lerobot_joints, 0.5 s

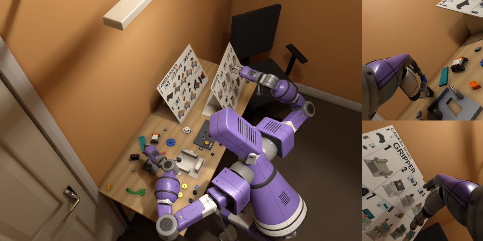R joints 16 77 60 131 65 -69 9, 479 -401 240, 57 -30 -77, 82 29 49, 96, tips 15 -12 123, 21 106 124, 4 106 125, -13 107 122. L joints 115 81 -83 134 16 -54 69, 566 278 89, 58 11 -81, -81 13 -57, 10, tips 18 -29 107, 18 -64 108, 6 -44 63, -10 -43 56. Torso joints 264. Base. Camera -132 691 1495, 41 -40 -82, -72 -70 -2
{"right_j1.pos": 16.4, "right_j2.pos": 76.7, "right_j3.pos": 59.7, "right_j4.pos": 131.1, "right_j5.pos": 64.6, "right_j6.pos": -68.7, "right_j7.pos": 9.3, "right_grip.pos": 100, "right_thumb_x.pos": 15.0, "right_thumb_y.pos": -12.1, "right_thumb_z.pos": 123.0, "right_index_x.pos": 21.1, "right_index_y.pos": 105.7, "right_index_z.pos": 124.2, "right_middle_x.pos": 4.0, "right_middle_y.pos": 106.4, "right_middle_z.pos": 125.3, "right_ring_x.pos": -12.5, "right_ring_y.pos": 106.8, "right_ring_z.pos": 121.6, "left_j1.pos": 115.1, "left_j2.pos": 80.9, "left_j3.pos": -83.1, "left_j4.pos": 133.5, "left_j5.pos": 16.4, "left_j6.pos": -54.4, "left_j7.pos": 69.1, "left_grip.pos": 10, "left_thumb_x.pos": 17.9, "left_thumb_y.pos": -29.1, "left_thumb_z.pos": 106.7, "left_index_x.pos": 17.6, "left_index_y.pos": -63.5, "left_index_z.pos": 107.9, "left_middle_x.pos": 6.4, "left_middle_y.pos": -44.5, "left_middle_z.pos": 62.8, "left_ring_x.pos": -10.0, "left_ring_y.pos": -43.0, "left_ring_z.pos": 55.6, "t1.pos": 264.0, "forward.pos": 0.0, "left.pos": 0.0, "turn_left.pos": 0.0}

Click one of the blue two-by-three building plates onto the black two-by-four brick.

{"right_j1.pos": 16.3, "right_j2.pos": 76.5, "right_j3.pos": 59.6, "right_j4.pos": 131.1, "right_j5.pos": 64.6, "right_j6.pos": -68.5, "right_j7.pos": 9.3, "right_grip.pos": 100, "right_thumb_x.pos": 14.9, "right_thumb_y.pos": -12.0, "right_thumb_z.pos": 123.1, "right_index_x.pos": 21.1, "right_index_y.pos": 105.6, "right_index_z.pos": 124.3, "right_middle_x.pos": 3.9, "right_middle_y.pos": 106.3, "right_middle_z.pos": 125.3, "right_ring_x.pos": -12.6, "right_ring_y.pos": 106.7, "right_ring_z.pos": 121.6, "left_j1.pos": 122.4, "left_j2.pos": 55.9, "left_j3.pos": -81.8, "left_j4.pos": 116.9, "left_j5.pos": 36.2, "left_j6.pos": -83.8, "left_j7.pos": 79.9, "left_grip.pos": 0, "left_thumb_x.pos": 17.7, "left_thumb_y.pos": -33.6, "left_thumb_z.pos": 104.1, "left_index_x.pos": 18.7, "left_index_y.pos": -57.1, "left_index_z.pos": 104.9, "left_middle_x.pos": 6.3, "left_middle_y.pos": -44.5, "left_middle_z.pos": 63.2, "left_ring_x.pos": -10.0, "left_ring_y.pos": -43.0, "left_ring_z.pos": 55.6, "t1.pos": 264.8, "forward.pos": -0.2, "left.pos": 0.0, "turn_left.pos": 0.0}
